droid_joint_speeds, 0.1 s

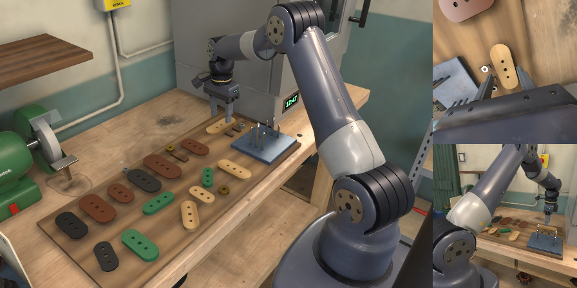R joints 21 54 57 0 70 -108, 601 -208 943, -1 0 -100, 100 -5 -1, 52. Torso joints 515. Base. Camera -35 562 1536, 53 -62 -58, -76 -65 0

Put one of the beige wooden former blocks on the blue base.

[0.00, 0.03, 0.03, -0.02, -0.09, -0.03, 0.53, 0.000, 0.000, 0.000, 0.00]
